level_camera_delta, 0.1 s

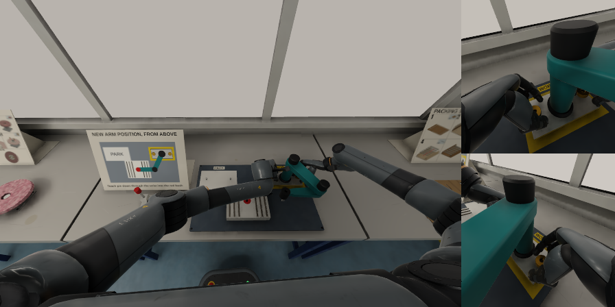R 338 653 416, -41 87 -29, -46 8 89, 16, tips 17 23 123, 26 69 125, 6 43 73, -13 41 64. L 226 655 427, 46 88 -9, -4 -9 -100, 17, tips 17 -23 123, 26 -70 125, 6 -44 74, -13 -41 66. Base. Head -4 49. Camera 687, 0 75 66, 100 0 0

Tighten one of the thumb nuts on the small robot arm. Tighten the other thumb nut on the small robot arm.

R518500499500500500501t500500500i500500500m500501502r500500502 L486500514500500500500t500500500i500500500m500500500r500500500 B500500500 E500500
